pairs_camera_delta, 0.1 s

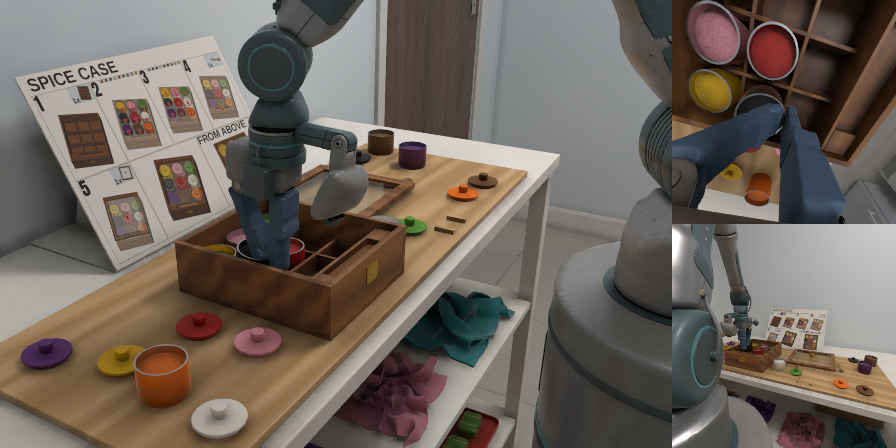R -75 46 867, -4 90 42, 86 25 -45, 4. Base. Camera 1270, 0 -91 -41

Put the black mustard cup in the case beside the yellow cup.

position x=+1 y=+7 z=+2 rotation rx=-1.0 ry=+0.4 rz=-1.0 grip=-4 | base forward=+0 left=+0 turn_left=+0.0
